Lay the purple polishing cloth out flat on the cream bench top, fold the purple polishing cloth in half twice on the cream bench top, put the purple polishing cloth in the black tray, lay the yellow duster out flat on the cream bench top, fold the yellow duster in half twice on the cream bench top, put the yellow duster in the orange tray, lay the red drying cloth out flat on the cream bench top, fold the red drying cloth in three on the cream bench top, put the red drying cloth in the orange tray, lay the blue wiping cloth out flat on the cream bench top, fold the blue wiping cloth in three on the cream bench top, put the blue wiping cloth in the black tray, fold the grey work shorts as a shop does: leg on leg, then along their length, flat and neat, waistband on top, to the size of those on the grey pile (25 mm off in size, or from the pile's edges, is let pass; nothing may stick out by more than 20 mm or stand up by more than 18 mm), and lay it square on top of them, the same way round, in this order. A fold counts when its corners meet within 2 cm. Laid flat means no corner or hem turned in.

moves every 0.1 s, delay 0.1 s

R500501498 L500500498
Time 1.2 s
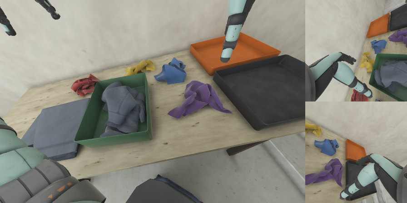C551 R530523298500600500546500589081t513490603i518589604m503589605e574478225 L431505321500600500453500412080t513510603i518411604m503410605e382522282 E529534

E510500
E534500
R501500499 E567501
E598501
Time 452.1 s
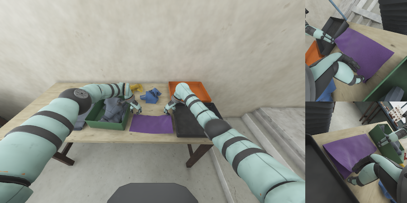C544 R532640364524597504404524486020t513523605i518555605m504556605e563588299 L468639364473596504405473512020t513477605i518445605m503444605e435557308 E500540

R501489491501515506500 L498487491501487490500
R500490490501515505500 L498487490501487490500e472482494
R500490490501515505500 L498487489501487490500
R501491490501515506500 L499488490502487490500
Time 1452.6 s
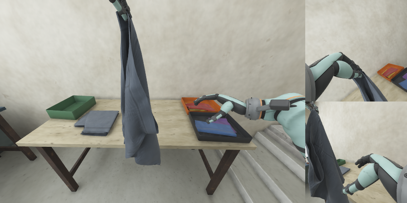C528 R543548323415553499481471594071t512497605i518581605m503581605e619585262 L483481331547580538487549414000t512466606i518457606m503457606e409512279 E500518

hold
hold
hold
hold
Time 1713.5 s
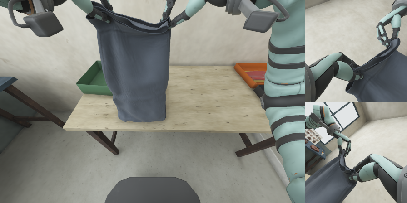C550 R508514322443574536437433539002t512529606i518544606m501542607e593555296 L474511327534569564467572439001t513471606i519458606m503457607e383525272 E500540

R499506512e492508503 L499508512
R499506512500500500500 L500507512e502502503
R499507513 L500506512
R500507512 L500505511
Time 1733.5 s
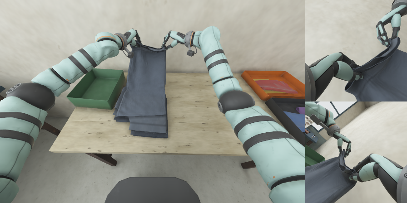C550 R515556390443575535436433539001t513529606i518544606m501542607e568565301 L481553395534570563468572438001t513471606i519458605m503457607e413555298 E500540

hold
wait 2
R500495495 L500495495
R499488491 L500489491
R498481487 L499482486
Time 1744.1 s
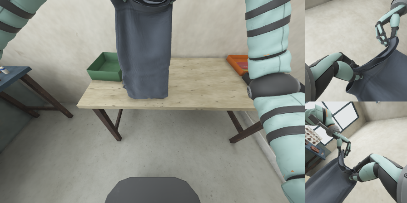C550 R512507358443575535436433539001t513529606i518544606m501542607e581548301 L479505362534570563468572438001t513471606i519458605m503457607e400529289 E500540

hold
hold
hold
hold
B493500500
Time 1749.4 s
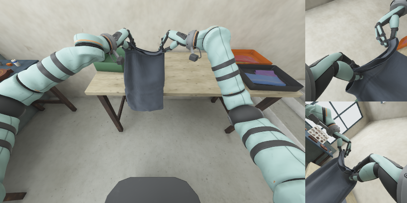C550 R510549368443575535436433539001t513529606i518544606m501542607e580576295 L477547372533570564467572439001t513471606i519458605m503457607e397554289 E500540

R500510513 L500509513
R501510513 L500509513
R501510513501501500500 L500510513
R500510513 L500509513501499500500
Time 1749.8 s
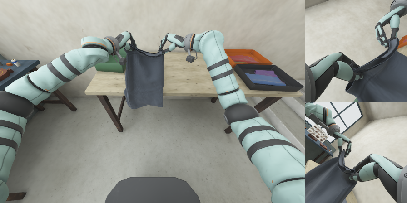C550 R510554375443575535436433539001t513529606i518544606m501542607e576576296 L477551379533570564467572439001t513471606i519458605m503457607e400556291 E500540

R500509513 L500509513
R500509513 L500509513
R500509513 L500509513
R500508513 L500509513
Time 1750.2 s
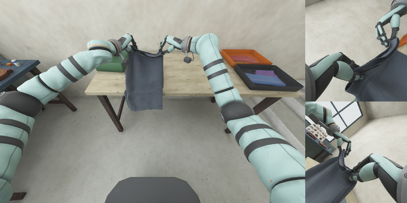C550 R510558381443574535437433539001t513529606i518544606m501542607e572575298 L477555386533569564468572439001t513471606i519458605m503457607e403558293 E500540

R500506511 L500506510
R500505507 L500504507
R500502502
L500500499
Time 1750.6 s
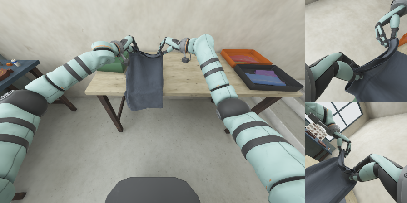C550 R510561387443574535437433539001t513529606i518544606m501542607e569572299 L477558391533569564468572439001t513471606i519458605m503457607e406558294 E500540

hold
hold
hold
hold
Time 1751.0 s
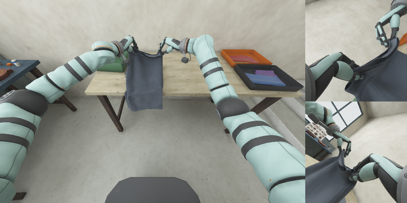C550 R510561387443574536437433539001t513529606i518544606m501542607e569572299 L477558391533569565468572439001t513471606i519458605m503457607e407558294 E500540

hold
hold
hold
hold
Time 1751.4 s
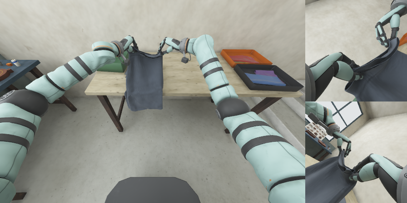C550 R510561387443574536437433539001t513529606i518544606m501542607e569572299 L477558391533569565468572439001t513471606i519458605m503457607e407559294 E500540

hold
hold
hold
B502500500
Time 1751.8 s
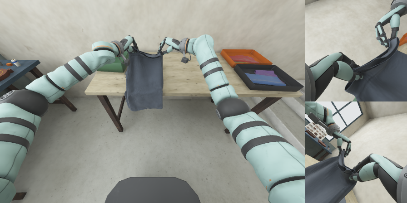C550 R510561387443574536437433539001t513529606i518544606m501542607e569572299 L477558391533569564468572439001t513471606i519458605m503457607e407559294 E500540

B510500500
R500501500 B522500500
B533500500
B542500499
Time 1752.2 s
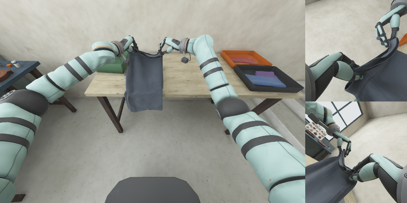C550 R510560388443574536437433539001t513529606i518544606m501542607e568572304 L477558392533569565468572439001t513471606i519458605m503457607e407559299 E500540

B548500499
B549500500
B547500500
B542500499
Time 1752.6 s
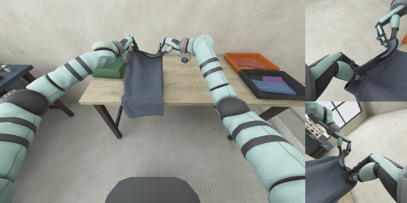C550 R510561387443574536437433539001t513529606i518544606m501542607e568572299 L477559391533569564468572439001t513471606i519458605m503457607e407558294 E500540

B533500499
B521500500
B509500500
hold
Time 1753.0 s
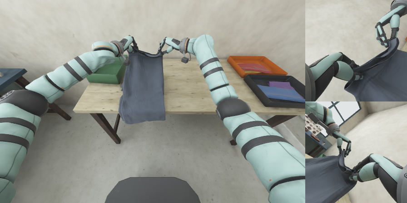C550 R510561386443575535437433539001t513529606i518544606m501542607e569572297 L477559390533569564468572439001t513471606i519458605m503457607e406558292 E500540

hold
hold
hold
hold
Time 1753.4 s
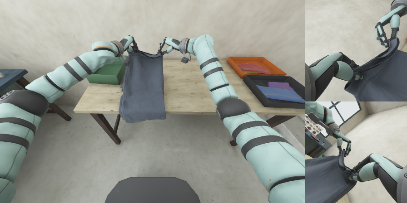C550 R510561387443574536437433539001t513529606i518544606m501542607e569572300 L477558391533569565468572439001t513471606i519458605m503457607e406559295 E500540

hold
hold
hold
hold
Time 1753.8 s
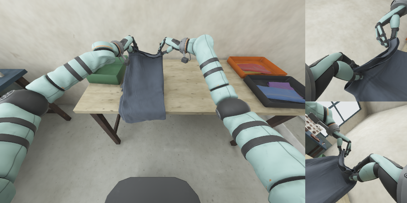C550 R510561387443574536437433539001t513529606i518544606m501542607e569572299 L477558391533569565468572439001t513471606i519458605m503457607e407558294 E500540

hold
hold
hold
hold
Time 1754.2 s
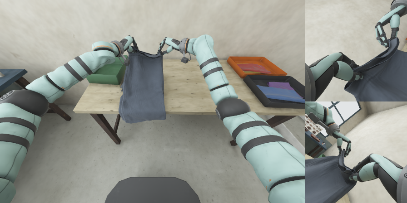C550 R510561387443574536437433539001t513529606i518544606m501542607e568572299 L477558391533569564468572439001t513471606i519458605m503457607e407559294 E500540

hold
B502500500
B510501500
B522503500
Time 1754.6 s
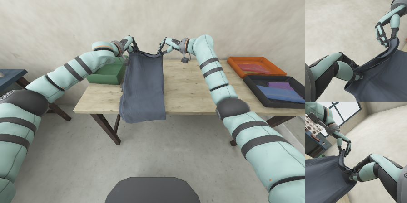C550 R510561387443574536437433539001t513529606i518544606m501542607e568572300 L477558391533569565468572439001t513471606i519458605m503457607e407559295 E500540

B534505500
B542506500
B547506501
B546506501
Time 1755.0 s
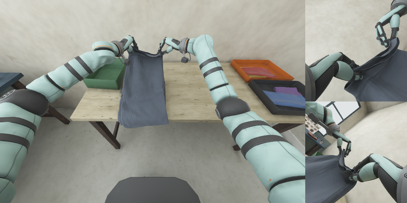C550 R510561387444574536437433539001t513529606i518544606m501542607e569572297 L477559392533569564468572439001t513471606i519458606m503457607e407558292 E500540

B541506500
B532505500
B520503500
hold
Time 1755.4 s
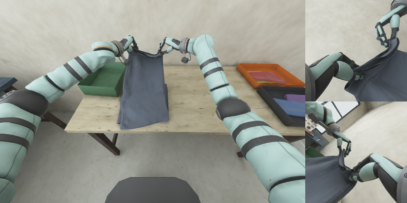C550 R510561386444575535437433539001t513529606i518544606m501542607e569572297 L477559390533569564468572439001t513471606i519458606m503457607e407558292 E500540

hold
hold
hold
hold
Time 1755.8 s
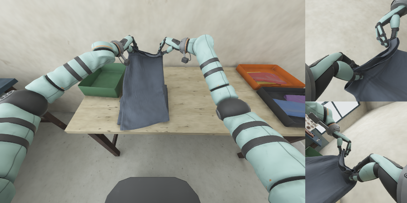C550 R510560387443574536437433539001t513529606i518544606m501542607e569572300 L477558391533569565468573439001t513471606i519458606m503457607e406559295 E500540

hold
hold
hold
hold
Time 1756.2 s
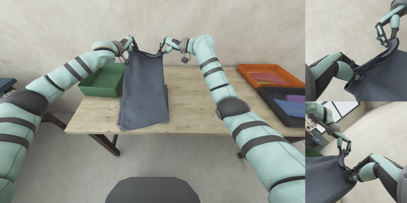C550 R510561387443574536437433539001t513529606i518544606m501542607e568572299 L477558391533569564468572439001t513471606i519458606m503457607e407558294 E500540

hold
hold
R500500498 L500500501
R500500496 L501500504
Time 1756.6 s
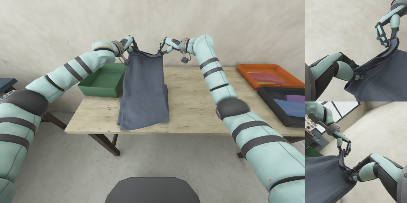C550 R510561387443574536437433539001t513529606i518544606m501542607e568572299 L477558391533569564468572439001t513471606i519458606m503457607e407558294 E500540

R500501496 L501501505
R500501497500499500500 L502501504
L501501502500500500500
hold
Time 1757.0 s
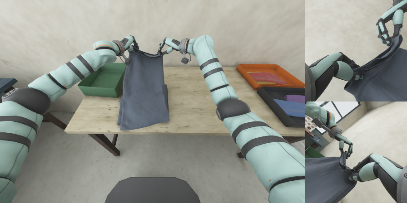C550 R509561386443574535436433539001t513529606i518544606m501542607e569573299 L478559394533569564467572439001t513471606i519458606m503457607e408558295 E500540

hold
hold
B501500500
B509500500
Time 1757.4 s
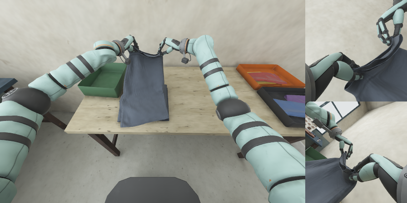C550 R509561386443574535436433539001t513529606i518544606m501542607e569573299 L477559394533569564468572439001t513471606i519458605m503457607e409558296 E500540

B521500500
B531500500
B533500500
B526500501
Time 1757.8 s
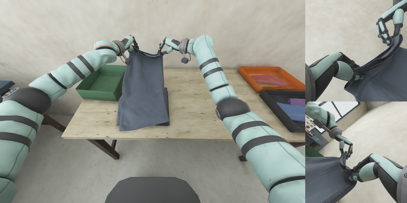C550 R509561387443574535436433539001t513529606i518544606m501542607e568572298 L477559394533569564468572439001t513471606i519458606m503457607e409557294 E500540

B513500501
hold
hold
hold
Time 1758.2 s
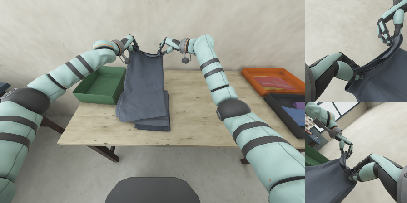C550 R510561385443574535436433538001t513529606i518544606m501542607e569573299 L477558393533569565468572439001t513471606i519458605m503457607e408558295 E500540

R500504503499500500500
hold
R500500499
hold
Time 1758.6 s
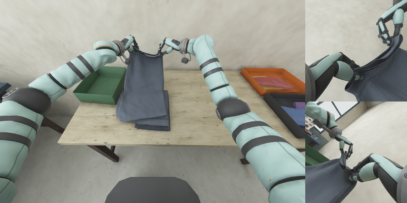C550 R509561386443575535436433539001t513529606i518544606m501542607e569572299 L477559394533569564468572439001t513471606i519458605m503457607e409557295 E500540

hold
hold
hold
hold
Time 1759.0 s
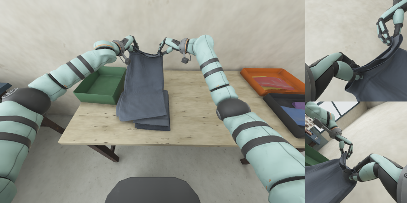C550 R509561386443575535436433539001t513529606i518544606m501542607e569573299 L477559394533569564468572439001t513471606i519458605m503457607e409558296 E500540

R502500498 L502499498
R505499498 L505499498
R508500498 L508500499
R510501498 L509500500
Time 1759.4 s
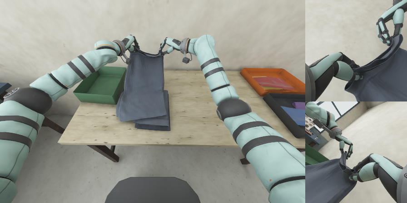C550 R511561386443575535436433539001t513529606i518544606m501542607e569573299 L479559394533569564468572439001t513471606i519458605m503457607e409558296 E500540

R510500499 L510499500
R510500499 L510498499
R510500498 L509499499
R509500498 L509500499
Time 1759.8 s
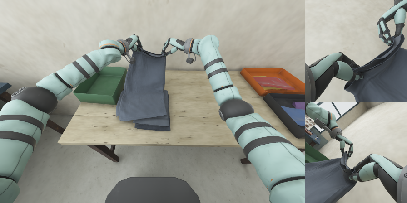C550 R515561386443575535436433539001t513529606i518544606m501542607e572573299 L483558394533569564468572439001t513471606i519458605m503457607e412558297 E500540

R509500499 L509500499
R509500499 L509500500
R507500499 L508500499
R505500499 L505500499
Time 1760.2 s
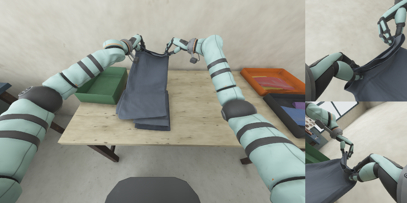C550 R519561386443575535436433539001t513529606i518544606m501542607e573573298 L487558395533569564468572439001t513471606i519458605m503457607e416559298 E500540

R503500499
L501501498
hold
hold
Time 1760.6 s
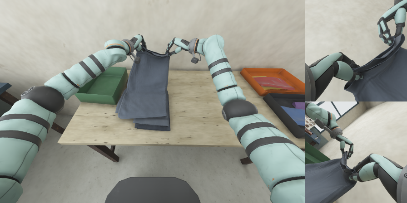C550 R520561386443575535436433539001t513529606i518544606m501542607e574573298 L488558395533569564468572439001t513471606i519458605m503457607e417559299 E500540

L500500499
hold
R500500499
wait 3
R503500501 L502500501499501499500
R506500503 L505500503
R507500504 L506499504
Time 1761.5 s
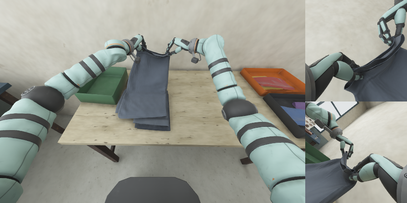C550 R520561387443575535436433539001t513529606i518544606m501542607e574572299 L488558395534570564468572438001t513471606i519458605m503457607e417558299 E500540

R506501503501501499500 L506499504
R504501501 L504500502
hold
R500500498500500500500
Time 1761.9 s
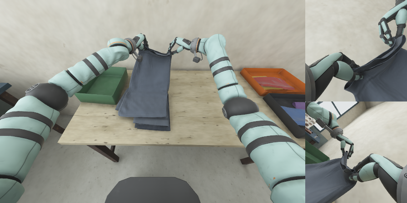C550 R523561389444575536436434539001t513529606i518544606m501542607e574571299 L491558397534570563468572438001t513471606i519458605m503457607e420557300 E500540

hold
hold
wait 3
R499500501 L499500501
R499500504 L498499503
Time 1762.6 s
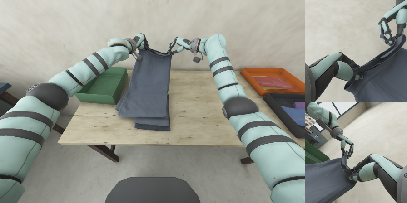C550 R523562389444575536436434539001t513529606i518544606m501542607e574571299 L490558398534570563468572438001t513471606i519458605m503457607e420557300 E500540

R499500505 L498499504501500500500
R498500505 L499499504
R498500505500500500500 L498499504501499501500
R499499504 L498499503
